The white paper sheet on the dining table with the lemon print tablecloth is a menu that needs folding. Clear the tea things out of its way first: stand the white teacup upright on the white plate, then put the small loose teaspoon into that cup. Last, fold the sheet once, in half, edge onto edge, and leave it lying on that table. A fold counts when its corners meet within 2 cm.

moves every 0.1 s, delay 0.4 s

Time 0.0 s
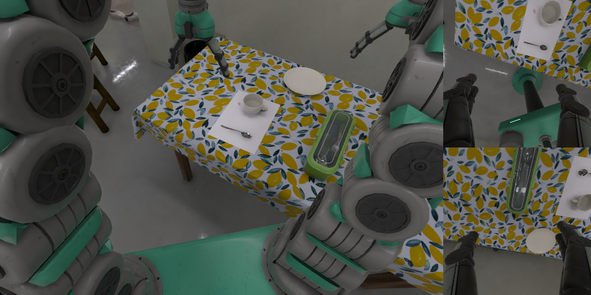C557 R615604397500600500404500529126t500425646i512574647m488574647e585521343 L484600379500600500596500471126t500575645i512426647m488426647e467516320

hold
R491505502501498500500t500506500i500494500m500494500
R476512506502495500500t500512500i500489500m500489500
R463518509502493500500t500505502i500497501m500497501
R456521511504491500500t500513503i500490502m500490502
R453524511504490500500t500500499i500497499m500497499
R453524512504490500500i500499499m500499499
R453524511504490501500t500497497i500501498m500501498
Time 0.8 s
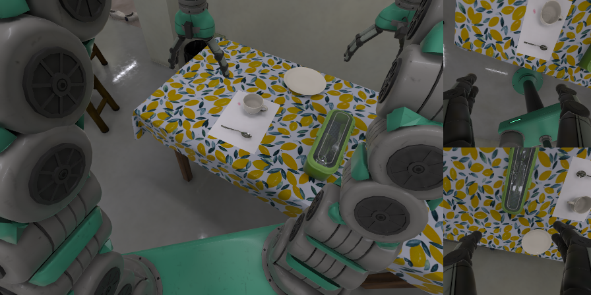C557 R606609399500600502403500523114t500434646i512566647m488566647e578521344 L484600379500600500596500471126t500575645i512426647m488426647e467516320

R452523513504490501500t500504500i500497500m500497500
R453524512504490501500t500516503i500487502m500487502
R453523511504490501500t500504500i500497500m500497500e471510506
R452523512505490500500t500496499i500504499m500504499e470510507
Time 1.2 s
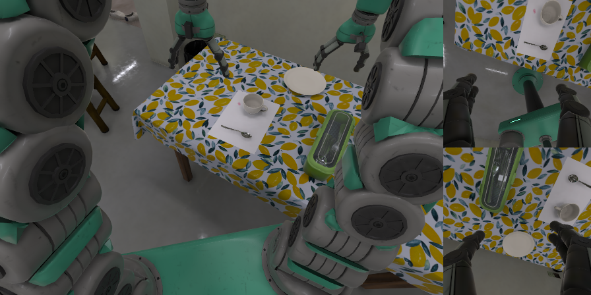C557 R585620404499600508400499507110t500435646i512563647m488563647e566524345 L484600379500600500596500471126t500575645i512426647m488426647e467516320

R453524511504490500500t500492498e473511507
R453524512504490501500
R454525512504490501500
R456529511505490501500
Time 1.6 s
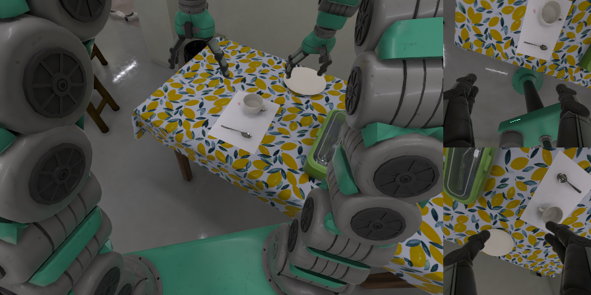C557 R564630410497599513400498492098t500442647i512558647m488558647e553528348 L484600379500600500596500471126t500575645i512426647m488426647e467516320

R459534509504490500500
R468536508504491500500
R478536506504492501500
R487526503503494501500
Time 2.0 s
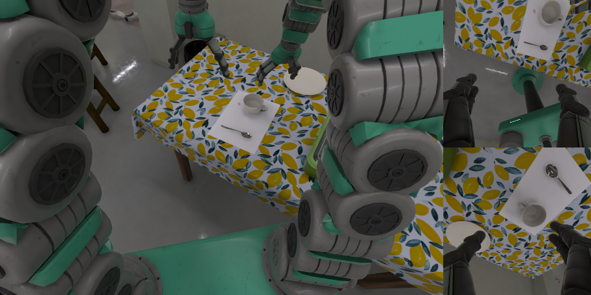C557 R543642415494598519403499477107t500437646i512562647m488562647e542534352 L484600379500600500596500471126t500575645i512426647m488426647e467516320

R495511501
R500503499
hold
hold
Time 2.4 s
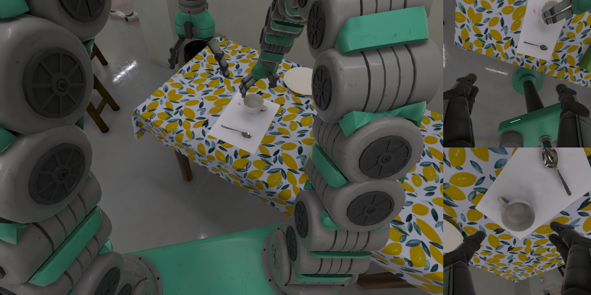C557 R532656418492597522406500465107t500437646i512562647m488562647e538543358 L484600379500600500596500471126t500575645i512426647m488426647e467516320

hold
R500514503t500501500
R499528505t500505501i500497501m500497501
R499533505t500501500i500498500m500498500
R499530503t500503500i500498500m500498500
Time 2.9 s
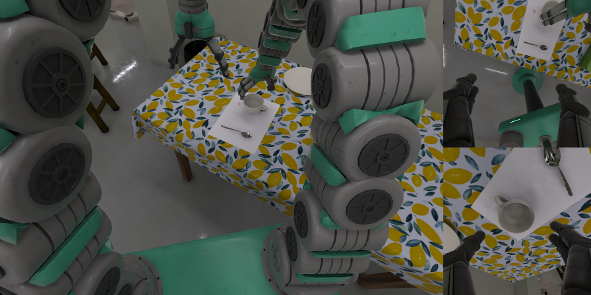C557 R532657418491597523406500465107t500437646i512562647m488562647e538543358 L484600379500600500596500471126t500575645i512426647m488426647e467516320

R500527501t500505501i500496501m500496501
R500522500t500509501i500494501m500494501
R500512500t500497500i500501500m500501500
Ri500503499m500503499
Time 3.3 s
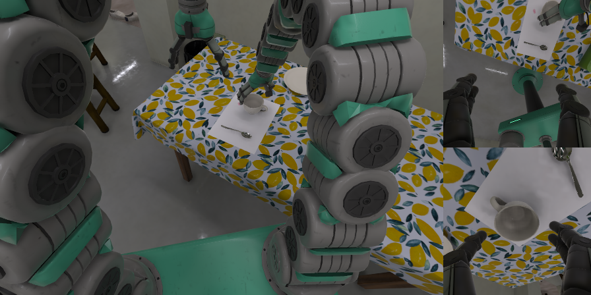C557 R532670420491597522406500465102t500440646i512560647m488560647e539552365 L484600379500600500596500471126t500575645i512426647m488426647e467516320

Rt500494499
Rt500504499i500496499m500496499
Rt500511500i500489500m500489500
Rt500513500i500488500m500488500
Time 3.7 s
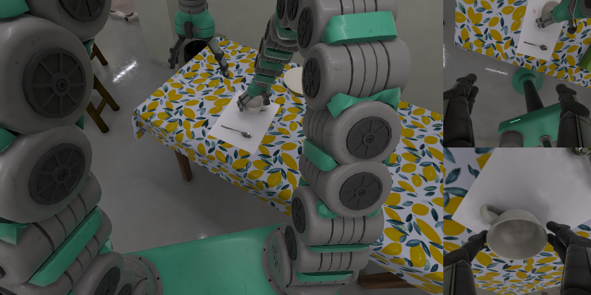C557 R532676420491597523406500465097t500443647i512557647m488557647e539556368 L484600379500600500596500471126t500575645i512426647m488426647e467516320

Ri500488500m500488500
Ri500488500m500488500
Rt500493500i500501500m500500501
Rt500499500i500499500m500499500
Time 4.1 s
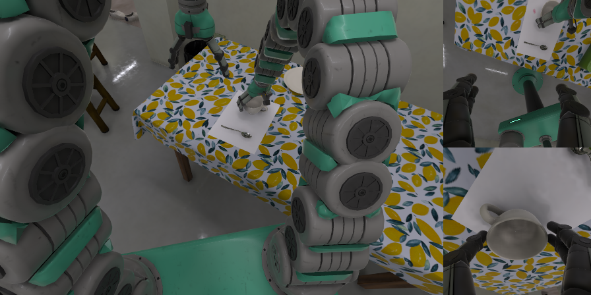C557 R532676420491597523406500465084t500449646i512550647m488550647e539556368 L484600379500600500596500471126t500575645i512426647m488426647e467516320

Rt500508500i500497500m500496500
Rt500515499i500487499m500487499
Rt500514499i500486499m500486499
Ri500486499m500485499
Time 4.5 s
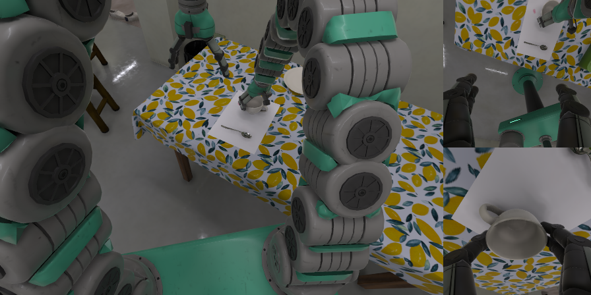C557 R532676420491597523406500465080t500448646i512545647m488546647e539556368 L484600379500600500596500471126t500575645i512426647m488426647e467516320

hold
hold
R500486500
R502472502500501500500e495482489
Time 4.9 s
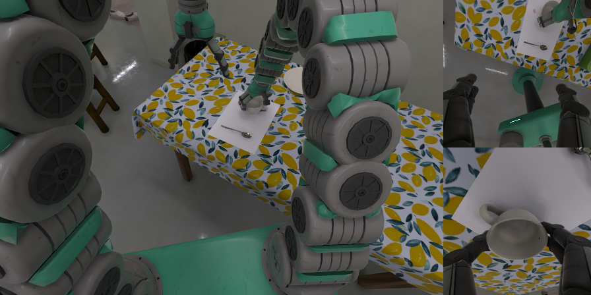C557 R532676420491597523406500465075t500451645i512543647m488544647e539556368 L484600379500600500596500471126t500575645i512426647m488426647e467516320

R510465507500505500500
R519465512500509500500
R530475519499511500500
R539487527500513500500
R542496529500513500500
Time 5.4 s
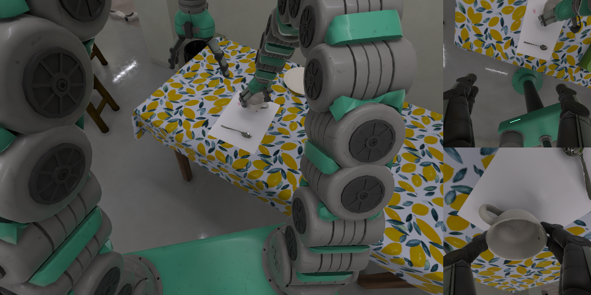C557 R533668421492597523406500466075t500451645i512543647m488544647e538550364 L484600379500600500596500471126t500575645i512426647m488426647e467516320

R543501529500512500500
R543501529500511500500
R544501529501512499500
R543502529501512499500
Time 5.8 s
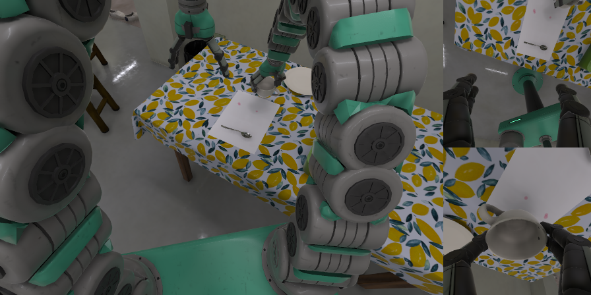C557 R547659430496597524401499484075t500451645i512543647m488544647e546549368 L484600379500600500596500471126t500575645i512426647m488426647e467516320

R543501529501512500500
R543502528501512500500
R543501529501512499500
R543502529501512499500
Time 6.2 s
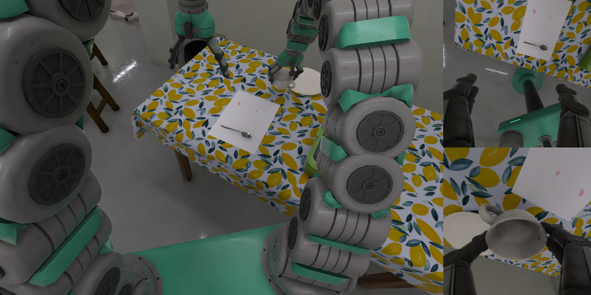C557 R569659445501597524400500504075t500451645i512543647m488544647e559556377 L484600379500600500596500471126t500575645i512426647m488426647e467516320

R541506528501512500500
R532514521501511500500
R521522514501511499500
R509525507500508499500
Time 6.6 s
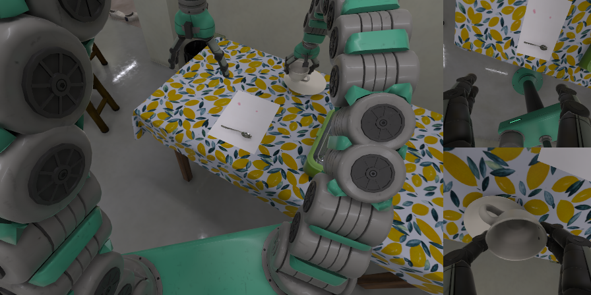C557 R586660456505597523402500520075t500451645i512543647m488543647e573565385 L484600379500600500596500471126t500575645i512426647m488426647e467516320

R502523502500506500500
R499513500
R499505499
hold
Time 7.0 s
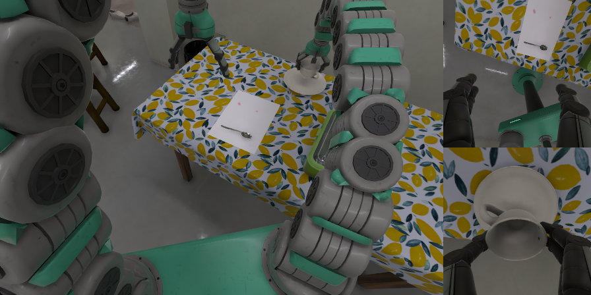C557 R599669464509597522407500537075t500451645i512543647m488543647e580578392 L484600379500600500596500471126t500575645i512426647m488426647e467516320

hold
hold
R500502500
R500504500
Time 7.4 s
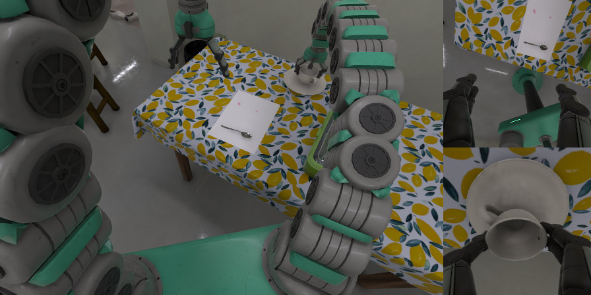C557 R598672465509597522408500540075t500451645i512543647m488543647e580580392 L484600379500600500596500471126t500575645i512426647m488426647e467516320

R500505500
R500506500
R500506500
R500505500
R500499500
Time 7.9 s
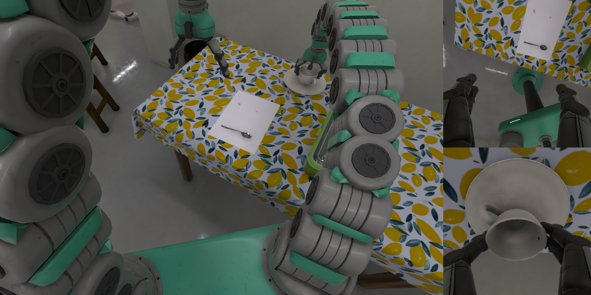C557 R598673464509597522408500540075t500451645i512543647m488543647e580580392 L484600379500600500596500471126t500575645i512426647m488426647e467516320

hold
R500500500
hold
hold
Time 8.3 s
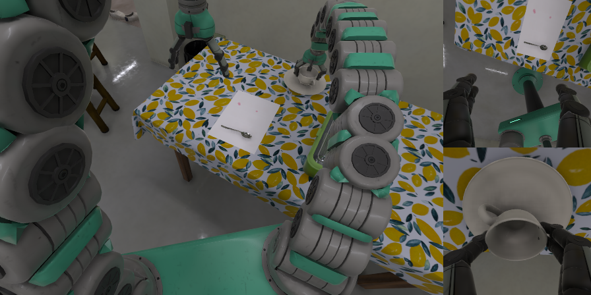C557 R598675465509597522408500540075t500451645i512543647m488543647e580581393 L484600379500600500596500471126t500575645i512426647m488426647e467516320

hold
R500500500t500511501i500490499m500489499
Rt500503503i500500502m500499502
Rt500490504i500510503m500514503
Rt500479501i500525501m500522501
Rt500478498i500527498m500523498
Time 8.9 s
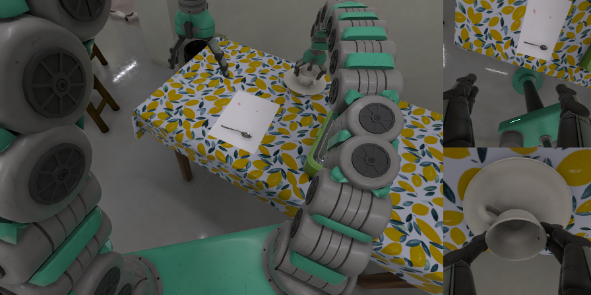C557 R598675465509597522408500540075t500451645i512543647m488543647e580581393 L484600379500600500596500471126t500575645i512426647m488426647e467516320

Rm500515498
Rt500493498i500510498m500511498
Ri500504499
Rt500498499
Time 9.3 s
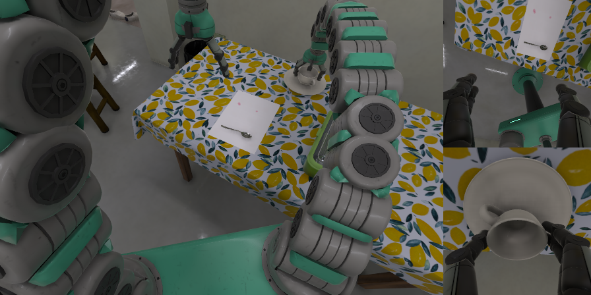C557 R598674465509597522408500540107t500436648i512560649m488560649e580581393 L484600379500600500596500471126t500575645i512426647m488426647e467516320

R500493499 L499501500500503500500
R499478498 L496502500500508500500
R494468495500503500500t500505500i500495500m500495500 L493503499500513500500
R484467487500507501500t500511500i500489500m500489500 L491504499500516500500
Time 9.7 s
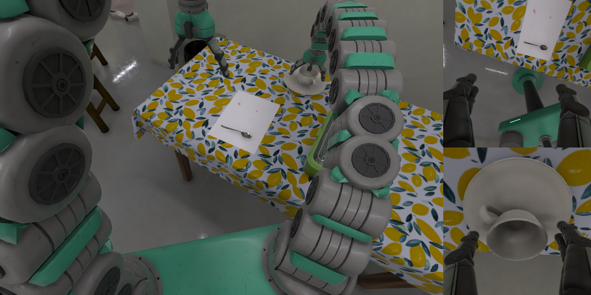C557 R598675465509597522408500540126t500425646i512574647m488574647e580581393 L484600379500600500596500471126t500575645i512426647m488426647e467516320

R474474480499511502500t500512500i500488500m500489500 L491505499500518500500
R468487476498515503500t500510500i500489500m500490500 L490505500500518500500
R465496473498517503500t500507500i500489500m500490500 L490505500500518500500
R464500473499518503500t500505500i500489500m500490500 L490505500501519500500
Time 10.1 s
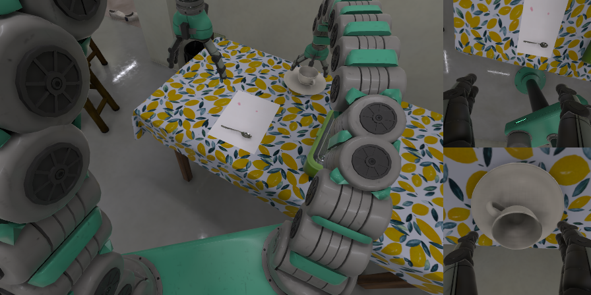C557 R596665463510597522410500543125t500428646i512570647m488571647e576571389 L481601379500600500590500457126t500575645i512426647m488426647e464516320

R465500473499518503500t500505500i500489500m500490500 L491505500501519500500
R465500473498517503500t500506500i500489498m500490500 L490504500500518500500
R464500474498517503500t500507499i500489493m500490496 L490505499500518500500
R465499474498517503500t500508500i500488488m500489493 L490506499500518500500
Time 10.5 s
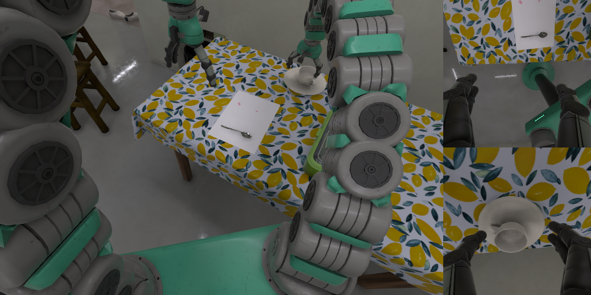C557 R582660451511598519422497562098t500441646i512556647m488557647e563561383 L477604378500600500575500434126t500575645i512426647m488426647e460517320

R464500473498517503500t500509499i500488487m500488487 L490506499500519500500
R464499473498517503500t500509495i500489490m500488487 L490505499500519500500
R465499473498517503500t500509492i500489495m500490491 L490505499500518501500
R465500474499517503500t500509489i500491499m500490496 L491505499500518501500
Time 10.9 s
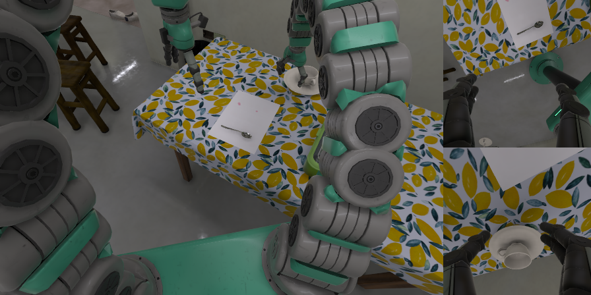C557 R567660439511598514441495581076t500448646i512540642m488544645e549555376 L473606378500600500553500415126t500575645i512426647m488426647e456517320

R465500473498517503500t500511489i500495500m500491499 L490505500500518500500
R464500472498517503500t500510492i500495500m500494500 L490505500500518500500
R464499473499517503500t500508496m500495500 L491505500500518500500
R465500473498517503500t500506499 L490505500500518500500
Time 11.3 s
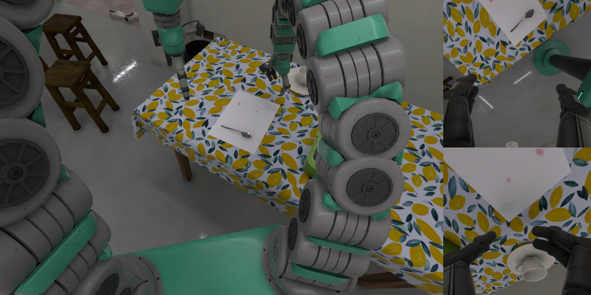C557 R549660426510599510467494594047t500462638i512525631m488528631e536551369 L468608378500600500524500403126t500575645i512426647m488426647e452518320

R465501473498517503500t500505500e472498482 L490505499500518500500
R465500474498517503500e472498481 L490505499500518500500
R466501474499517504500t500504499i500498499m500498499e475498481 L490505500500519500500
R467505475499517504500t500501500i500500499m500500499 L491505499500519500500
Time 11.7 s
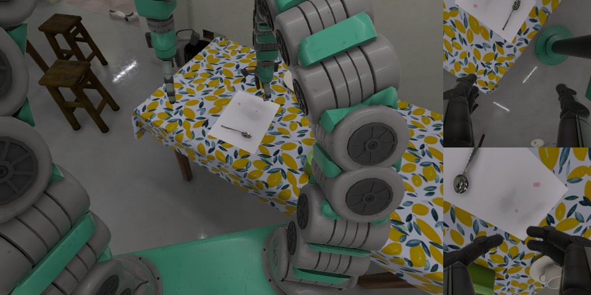C557 R533660413508599506494494600030t500473630i512520631m488520631e523549361 L463611378500600500496500400126t500575645i512426647m488426647e447519321

R470511476498517503500t500501499i500499499m500499499 L491505499500518500500
R473519479498517503500t500502500i500501500m500501500 L490505499500518500500
R477524483498516503500 L491504499500516500500
R483526487499514503500 L493503499500512500500
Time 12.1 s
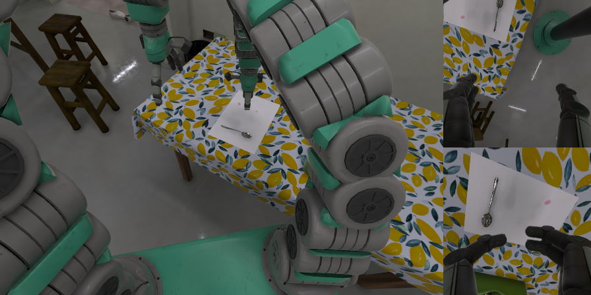C557 R520660403505600504517495598025t500477630i512519630m488519631e511548352 L460613378500600500471500404126t500575645i512426647m488426647e443520321

R489522491500510502500 L496502499500508500500
R495511496 L498501499
hold
R500499500500500500500 L500500500
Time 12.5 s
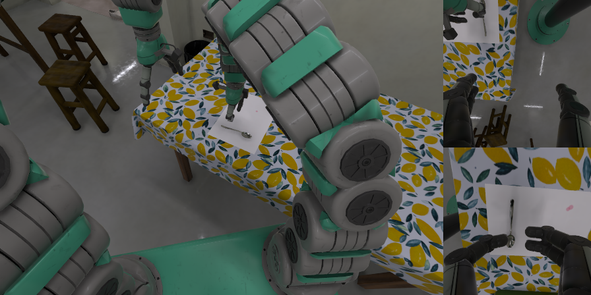C557 R508670394501600501543499590023t500479629i512520630m488520630e504554351 L455615377500600500446500416126t500575645i512426647m488426647e438521321

hold
hold
R501511502
R502522504500501500500
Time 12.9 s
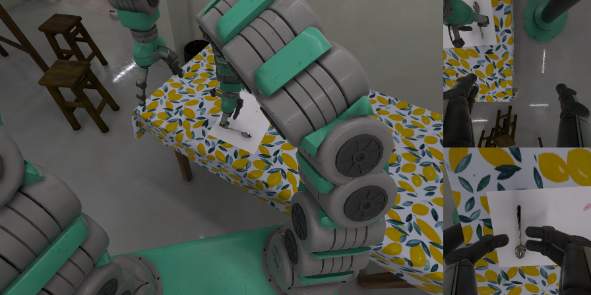C557 R507673393500600501547499588023t500479629i512520630m488520630e502555351 L455615377500600500444500417126t500575645i512426647m488426647e438522321

R502525504
R502524503500501500500
R501522501
R500516500
R500508500
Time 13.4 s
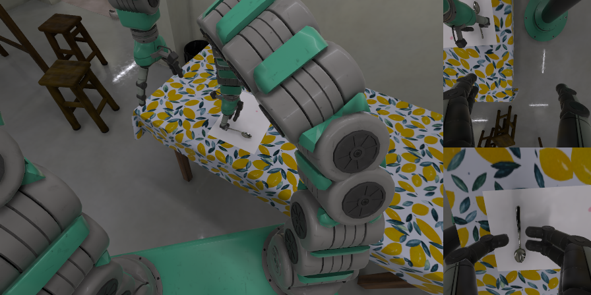C557 R507681394500600500548499588023t500479629i512520630m488520630e503560355 L455615377500600500444500417126t500575645i512426647m488426647e438522321

hold
hold
hold
R499501500
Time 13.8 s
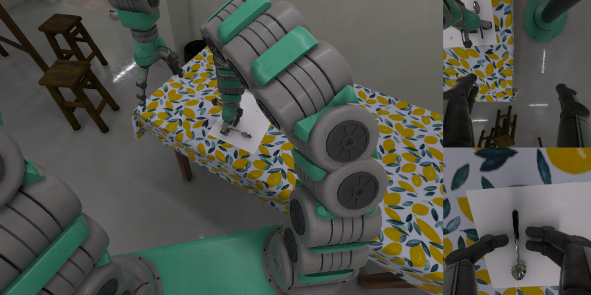C557 R508688394501600500548500588023t500479629i512520630m488520630e503566359 L455615377500600500444500417126t500575645i512426647m488426647e438522321

R499502500
R500503500
R500504500
R500500500i500500501
hold
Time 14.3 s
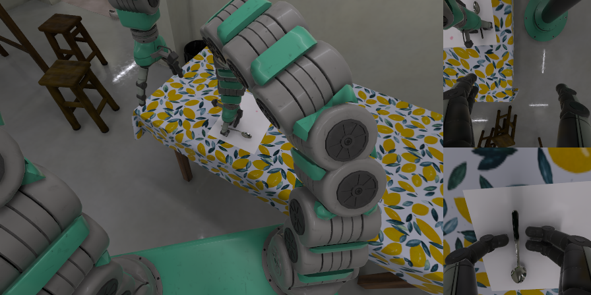C557 R507688394500600500548500588023t500479629i512520630m488520630e503566359 L455615377500600500444500417126t500575645i512426647m488426647e438522321

hold
hold
hold
hold
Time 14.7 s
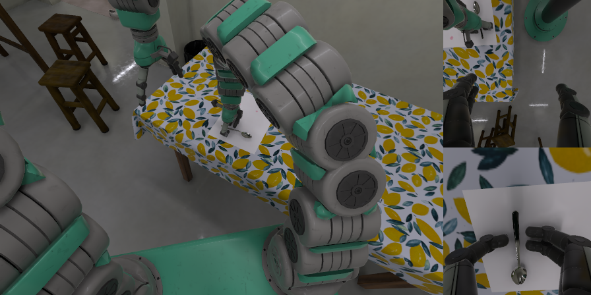C557 R507688394500600500548500588023t500479629i512520630m488520630e503566359 L455615377500600500444500417126t500575645i512426647m488426647e438522321

R500499500t500504500i500496500m500496500
R500498500500500501500t500505500i500495500
Ri500495500m500495500
Rt500503500i500495500m500495500
Rt500503500i500495500m500495500
Rt500503500i500495500m500495500
Rt500503500i500495500m500495500
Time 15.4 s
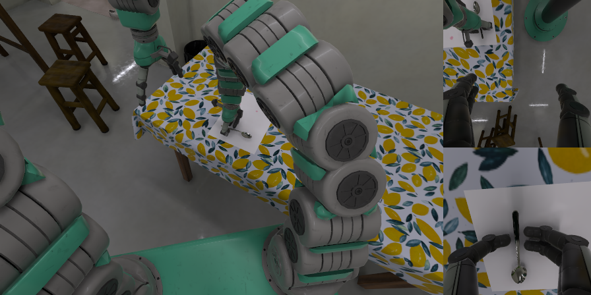C557 R507688394500600500548500588015t500483629i512516631m488516630e504565359 L455615377500600500444500417126t500575645i512426647m488426647e438522321

Rt500504500i500495500m500495500
Rt500504500i500495500m500495500
Rt500501500i500495500m500500501
Rt500501499i500499499m500499499
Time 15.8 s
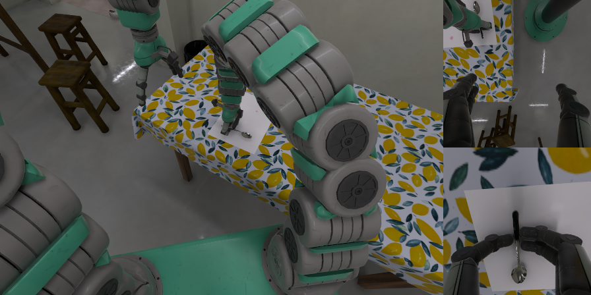C557 R507688394500600500548500588006t500487630i512510631m488510630e504565359 L455615377500600500444500417126t500575645i512426647m488426647e438522321

Rt500504497i500497497m500497498
Rt500506495i500496496m500495496
Rt500505496m500495497
Rt500506497i500494497m500494498
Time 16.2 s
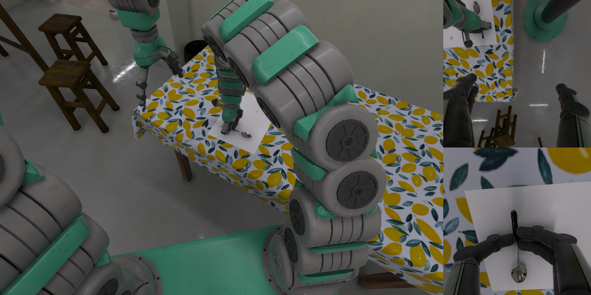C557 R507688394500600500548500588002t500488630i512507632m488509631e504565359 L455615377500600500444500417126t500575645i512426647m488426647e438522321

Rm500495498
hold
hold
R501488501
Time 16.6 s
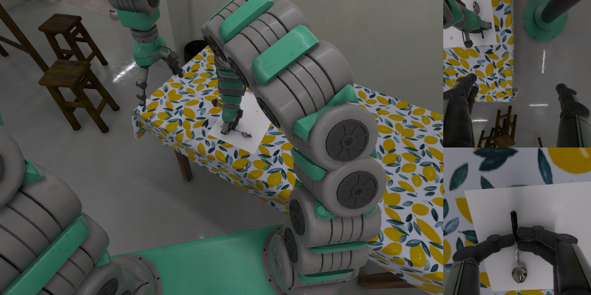C557 R507688394500600500548500588001t500489629i512507631m488507630e504565359 L455615377500600500444500417126t500575645i512426647m488426647e438522321

R502475502501501500500
R505463505503503502500t500504498i500495497m500496498
R509456508504506503500t500502499i500497498m500498499
R513452511504508504500
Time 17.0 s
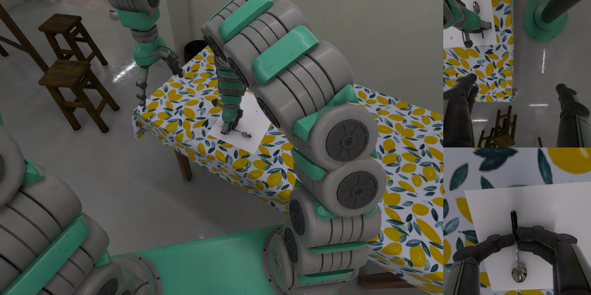C557 R508686394500600500548500588001t500489629i512507631m488507630e504564358 L455615377500600500444500417126t500575645i512426647m488426647e438522321

R516451514505509505500
R522457520506510505500
R528465527507511505500
R534478532507510505500
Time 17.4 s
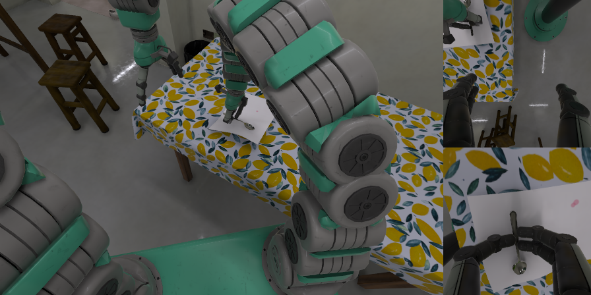C557 R511667398496600506555497583001t500489629i512507631m488507631e510550351 L455615377500600500444500417126t500575645i512426647m488426647e438522321

R538489535506510504500
R540494536506510504500
R540496537506509504500
R540496539507509504500
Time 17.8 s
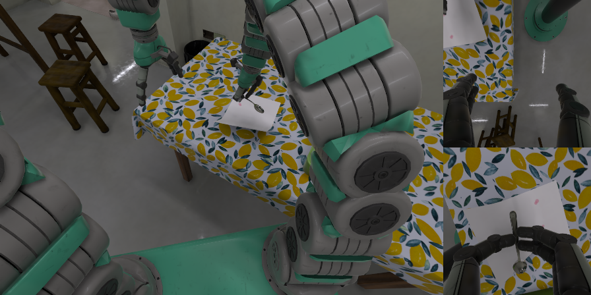C557 R523651409489598518568494573001t500489629i512507631m488507631e524540350 L455615377500600500444500417126t500575645i512426647m488426647e438522321

R539496538507509504500
R539497537507509504500
R539496538507509504500
R539496538507509505500t500501500m500497498
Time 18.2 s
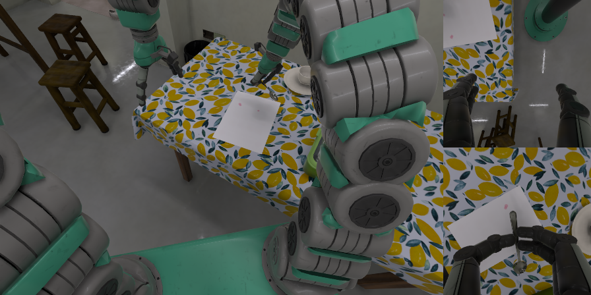C557 R540649426486595527578493562001t500489629i512507631m488507631e541542359 L455615377500600500444500417126t500575645i512426647m488426647e438522321

R539497537507509505500
R539497538507509504500
R539496537507509504500t500503499i500497498m500497498
R538497537507509504500
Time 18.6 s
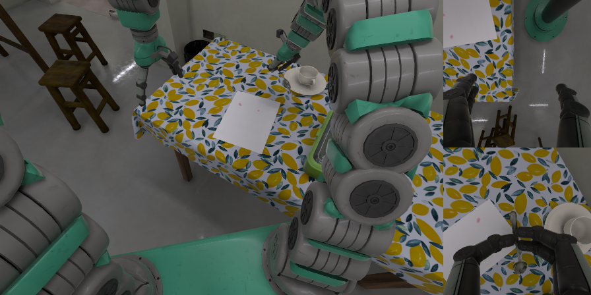C557 R558647443484591538586494550001t500489629i512507631m488507631e558546366 L455615377500600500444500417126t500575645i512426647m488426647e438522321

R538498538507510504500
R538499538507510505500
R536504537507509505500
R530508531507508503500
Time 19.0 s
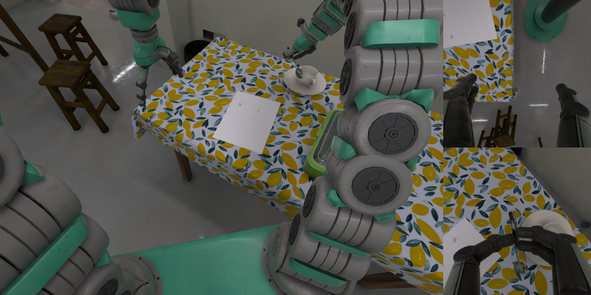C557 R576645460484586548592496538000t500489630i512506630m488506630e573553373 L455615377500600500444500417126t500575645i512426647m488426647e438522321

R522513523505506503500
R511507513
R501504504502501500500
hold
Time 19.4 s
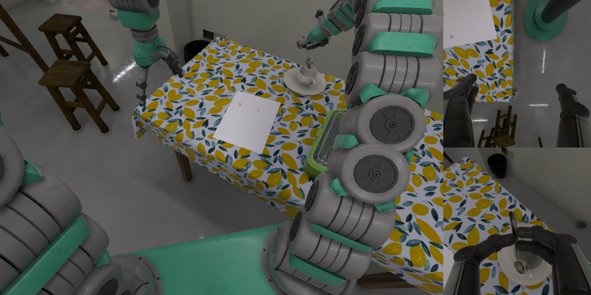C557 R592646475486581557597500525000t500489630i512506630m488506630e586563380 L455615377500600500444500417126t500575645i512426647m488426647e438522321

R499501500
R500503501i500498500
R501515500
R502529500
